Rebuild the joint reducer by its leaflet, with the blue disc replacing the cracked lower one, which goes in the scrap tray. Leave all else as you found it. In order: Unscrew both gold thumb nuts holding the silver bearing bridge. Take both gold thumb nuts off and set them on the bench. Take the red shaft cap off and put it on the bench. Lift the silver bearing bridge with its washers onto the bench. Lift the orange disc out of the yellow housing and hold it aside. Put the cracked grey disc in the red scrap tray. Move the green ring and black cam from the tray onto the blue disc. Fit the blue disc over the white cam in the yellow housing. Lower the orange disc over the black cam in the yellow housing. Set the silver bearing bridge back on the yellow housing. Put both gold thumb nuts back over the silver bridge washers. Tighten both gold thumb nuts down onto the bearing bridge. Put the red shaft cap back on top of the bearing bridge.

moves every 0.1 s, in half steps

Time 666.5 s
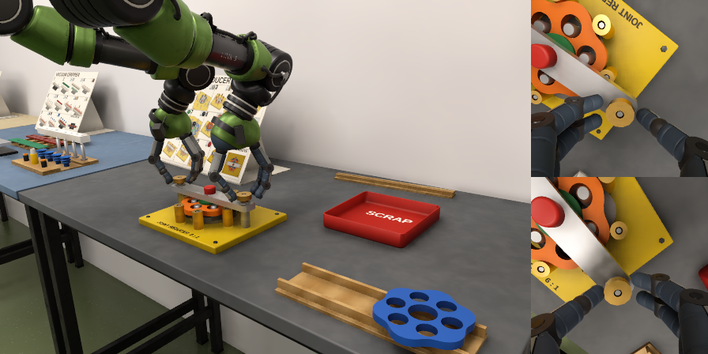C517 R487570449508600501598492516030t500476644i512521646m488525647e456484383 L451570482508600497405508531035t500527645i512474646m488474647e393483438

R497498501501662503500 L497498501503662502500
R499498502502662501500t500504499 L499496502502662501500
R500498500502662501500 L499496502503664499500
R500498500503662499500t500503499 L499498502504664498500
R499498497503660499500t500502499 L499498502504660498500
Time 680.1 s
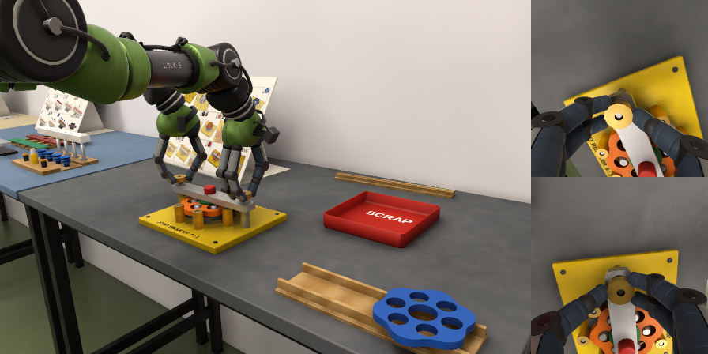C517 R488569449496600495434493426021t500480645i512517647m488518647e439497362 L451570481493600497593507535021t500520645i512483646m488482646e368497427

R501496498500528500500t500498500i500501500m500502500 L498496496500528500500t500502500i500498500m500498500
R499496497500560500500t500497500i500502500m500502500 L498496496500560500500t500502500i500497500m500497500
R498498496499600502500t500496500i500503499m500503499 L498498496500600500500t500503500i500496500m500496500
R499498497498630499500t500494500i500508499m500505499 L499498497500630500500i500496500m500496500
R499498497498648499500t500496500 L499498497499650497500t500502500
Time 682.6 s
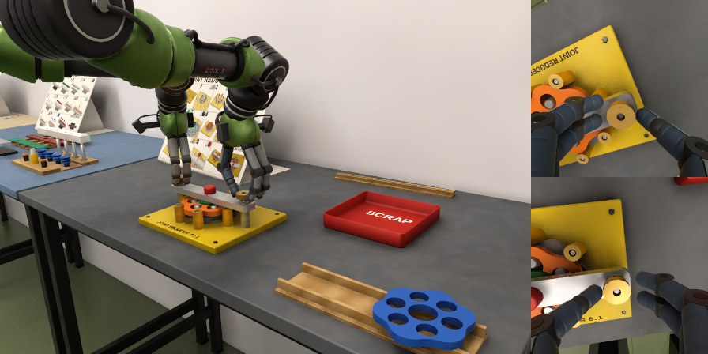C517 R488569448505600493565492425036t500473645i512526647m488526646e449493369 L450570481501600491477509597035t500526645i512475646m488475646e379493429

R499498502503656499500 L499496502504656498500
R499496502504640498500 L501498503505640496500
R500496504504618498500 L502496504503618495500
R498498503506580497500 L502496504503580495500
R500498504504546498500 L501496503502546497500
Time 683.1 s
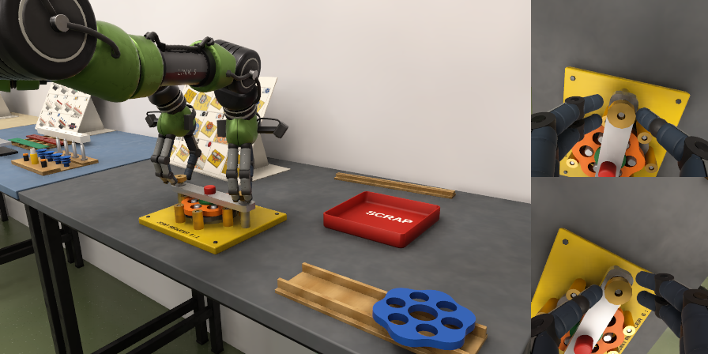C517 R487569449498600492481492402036t500473645i512526647m488526646e442497362 L450570481495600494562508578035t500526646i512475646m488475646e370497426

hold
hold
L498500499
hold
Rt500503500i500496500m500497500 Lt500497500i500503500m500503500
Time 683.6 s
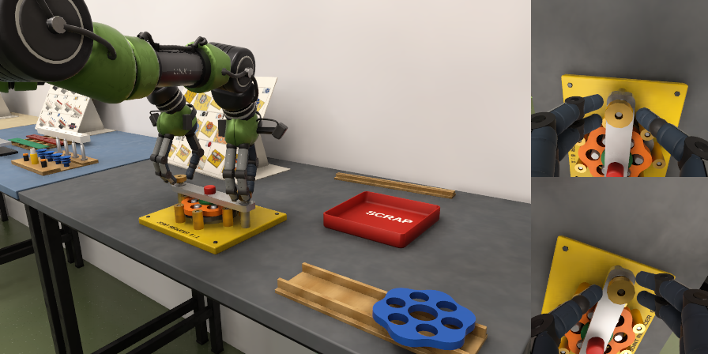C517 R488569449498600493473493404035t500473645i512526647m488526646e441497362 L450570481495600495569507572035t500526645i512475646m488475646e369497426

R498498496t500505500i500495500m500495500 Lt500495500i500505500m500504500
R498500496i500495500 L499502497t500495500m500504500
Rt500505500i500495500m500495500 Lt500495500i500505500m500504500
Rt500505500i500495500m500495500 Lt500499500i500505500m500504500
Rt500499500i500495500m500495500 Li500505500m500504500
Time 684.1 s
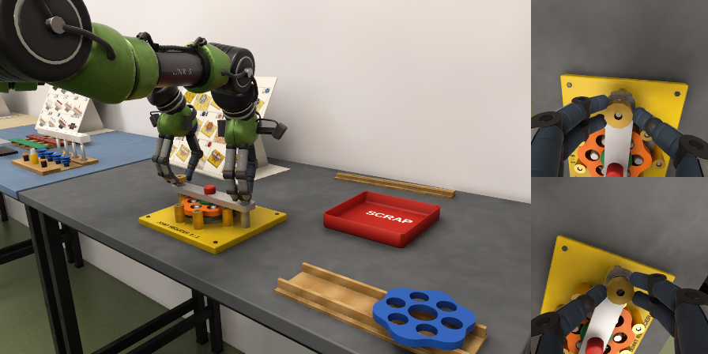C517 R487569449498600493473493404024t500479646i512519647m488520647e441497362 L451570481495600495568507573024t500522646i512481647m488480646e369497426

R497498498500496500500t500499500i500495500m500501500 L498498499501496498500t500501500i500502500m500504500
R497498498500472500500t500504499i500498499m500498499 L498498499501474498500i500499500m500501500
R498500499500442500500t500512497i500495498m500494498 L498498499500442500500t500493498i500504499m500503499
R498500499500406500500t500515495i500493497m500491497 L498500499500406500500t500487495i500509497m500507497
R497500498500378500500t500512496m500493498 L497500501500376500500t500486495m500508497
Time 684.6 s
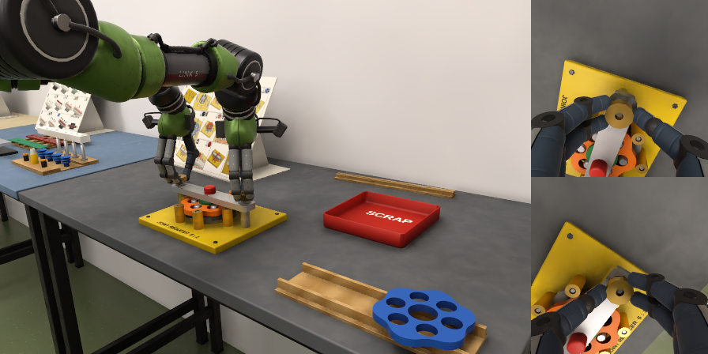C517 R487569449501600492505492400021t500479645i512517646m488518646e442497363 L450570481497600493542508591021t500521645i512483646m488482646e371497426

R496498495502356501500t500513495i500492497m500492497 L497498498502356501500t500489496i500507497m500506498
R496498495502344501500t500514495i500491497m500491497 L497496498502346501500t500488496i500508497m500507498
R496498495501340503500t500516494i500490496m500490497 L497496498503340502500t500487496i500509497m500508498
R498498496501338503500t500517494i500489496m500490497 L497496498503338502500t500485495i500511497m500510497
R498498495500338504500 L497496498502338504500t500484494i500511496
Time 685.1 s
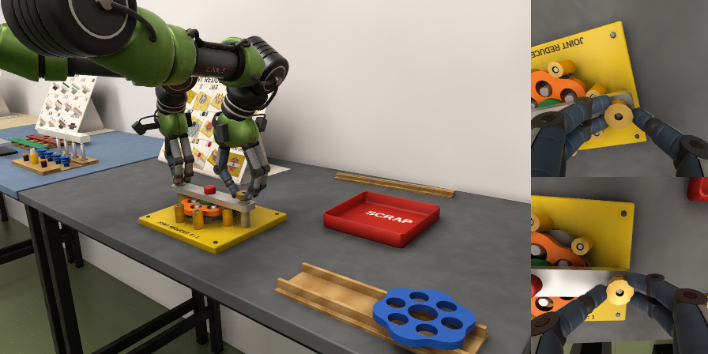C517 R487569449508600497589492455020t500480645i512516646m488517646e450492371 L450570481505600494442508581020t500520645i512483646m488483646e382491430

R498498495500336504500 L498496496501338503500
R499496493498336503500 L498496496501338503500m500510496
R499496493498336503500 L498496496499338502500
R501498494497338501500 L498496496499338502500
R501498494497338501500 L498496496497338501500
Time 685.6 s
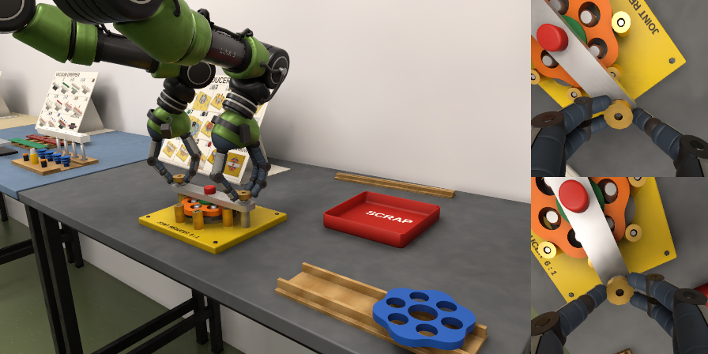C517 R487569449506600506580492559020t500480645i512516646m488517646e456483385 L450570481508600503401508485020t500520645i512483646m488483646e394482439

R501496494496338500500 L498496495497336501500
R503496495497336498500 L500496496497336501500
R503498495497336498500 L500496496496336500500
R505498496497336498500 L499496497496338500500
R505498496498336496500 L501496498497338498500
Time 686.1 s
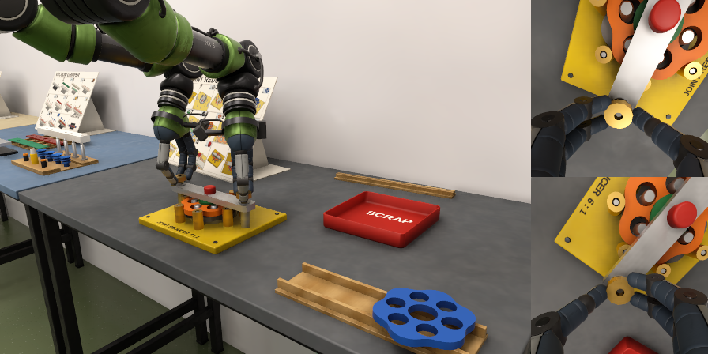C517 R487569448497600508483492598020t500480645i512517646m488517646e451483388 L450570481501600508469508405020t500520645i512483646m488482646e391482444

R504496498498336496500 L501496498497336498500
R504496498500336496500 L501496498498336496500
R503498499500336496500 L501496498499336497500
R503498499500338496500 L501496498500336496500
R502498501500338496500m500488496 L500496500500336496500
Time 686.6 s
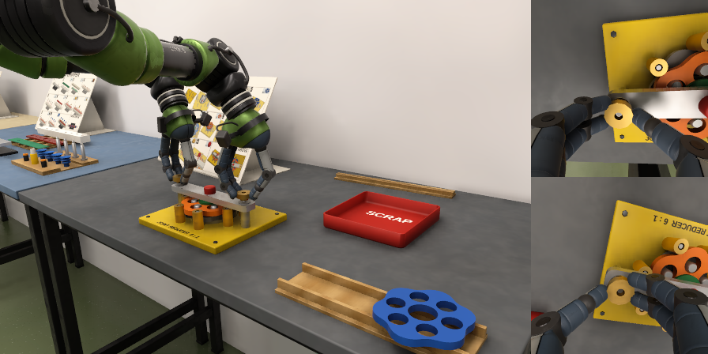C517 R487569448491600502405491529020t500480645i512517646m488518646e443492376 L451570481493600505571509430020t500520645i512483646m488483646e378491438

R500498500502340497500 L500496500500338496500
R500498500502342497500 L500496500500340496500
R500496500505356496500 L500496500501356494500
R500496500505374496500 L500496500503374495500
R500496500505410496500 L500496500503410495500
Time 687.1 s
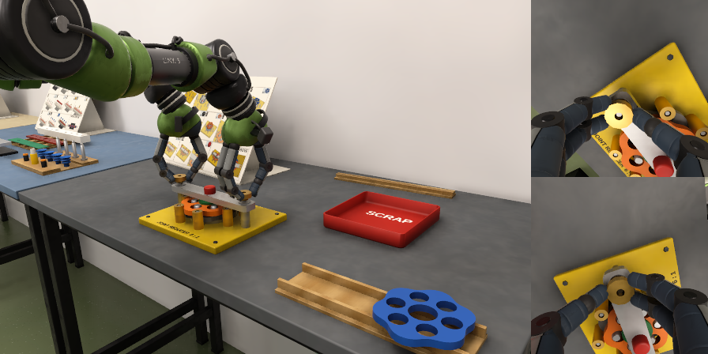C517 R487569449494600495423492436020t500480645i512517646m488518646e440497364 L451570481492600497597509521020t500520645i512483646m488483646e369496429

hold
hold
hold
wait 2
Rt500514495i500490496m500489496 L498496499t500487496m500509497
R499496497500504500500t500506498i500495498m500495498 L498494499500504500500t500494499i500505499m500504499
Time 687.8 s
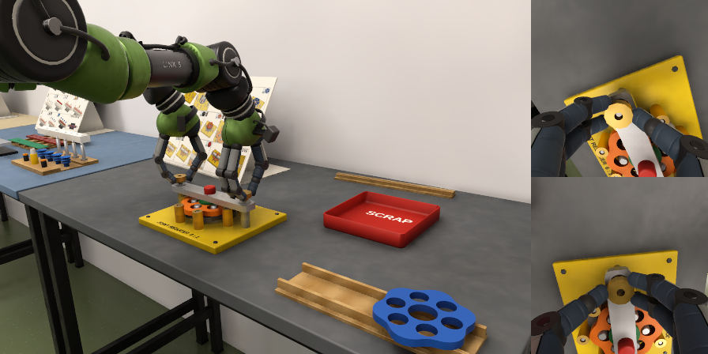C517 R487569449496600495434493425020t500480645i512517646m488518646e439497362 L451570481494600497593507535020t500520645i512483646m488483646e368497427

R499496497500528500500t500499500i500501500m500501500 L499494497500528500500t500501500i500499500m500499500
R499496497500560500500t500498500i500502500m500501500 L498496496500560500500t500501500i500498500m500498500
R498496496500600500500t500497500i500503500m500502500 L498496496500600500500t500502500i500497500m500497500
R498498496500630500500t500497500i500504500m500503500 L498498496500630500500t500503500i500497500m500496500
R499498497500648500500t500495500i500506500m500505500 L499498497499648497500t500503499i500496500m500496500
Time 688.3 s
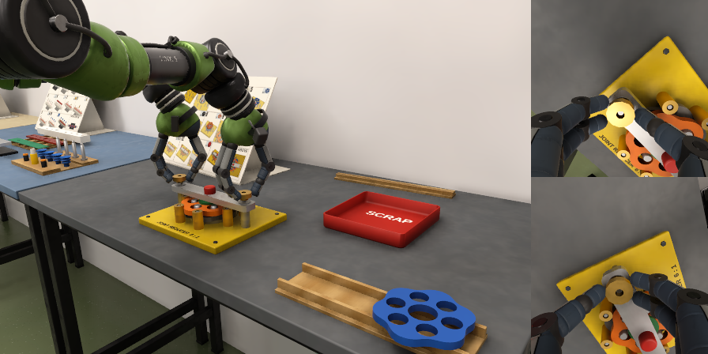C517 R487569448493600497408492461027t500476645i512520646m488521647e440496365 L450569481491600500599509492028t500524645i512480647m488480646e370496430

R501498498499658497500t500495500i500505500 L501498498499658497500
R501498498499662497500t500497500 L501496498498662496500
R501496498498662496500t500499500i500502500 L501496498497662498500t500499500i500497500m500498500
R502496497497662498500t500501500 L500496496497662498500t500500501
R500496496497662501500 L500496496497662501500m500498500
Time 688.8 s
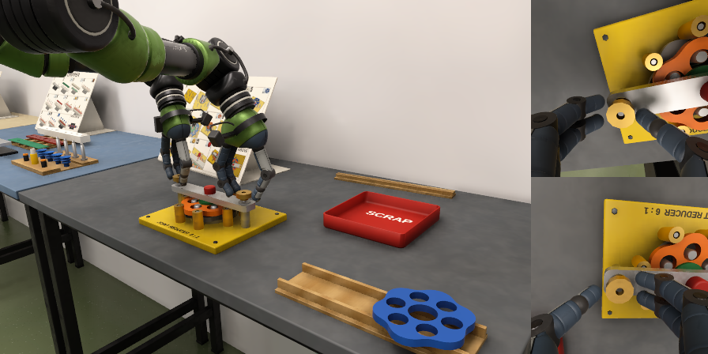C517 R487569449494600506422492563036t500472645i512525647m488525647e444490379 L450570481497600507539508408033t500526645i512476647m488476646e380489440

R498496495497662501500 L498496495497662501500t500501501
R497496494497662501500 L496494495499662502500i500499500
R494496494496662502500 L496494495498662503500
R494496494498662503500 L495494497498662503500
R494496494498662503500 L495496497500662504500
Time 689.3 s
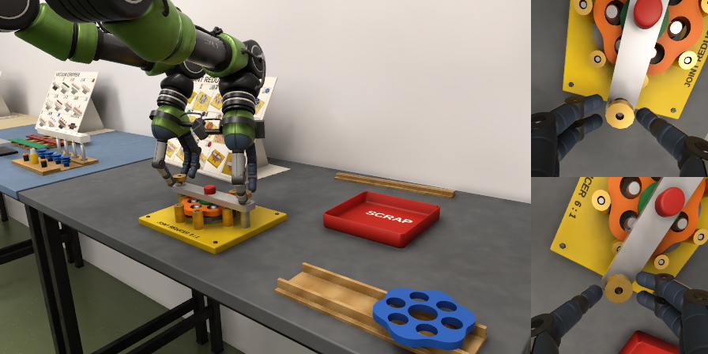C517 R487569449503600508521492597036t500473645i512526647m488525647e453482389 L451570481506600506436508424035t500527646i512474647m488475646e393480444

R496496495498662503500 L494496499501662503500m500499501
R495496497500662504500 L497496498501662503500
R495496497501662503500 L496496500503662502500
R494498499501664503500 L496496500503662502500
R496498500502664504500 L496498500503662502500
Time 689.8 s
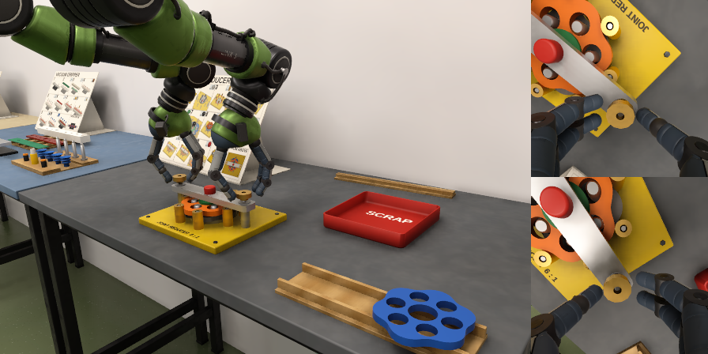C517 R487569448508600501596492526036t500473645i512526647m488525647e455485382 L451569481508600498403508522036t500527646i512474647m488474647e392484437

R496498500502664504500 L496498502503664502500
R495496502503662502500 L496498502503664502500
R496496502503662502500 L498498503504664500500
R496496502504662500500 L499496502504662498500
R499498502504660500500 L499496502504660498500
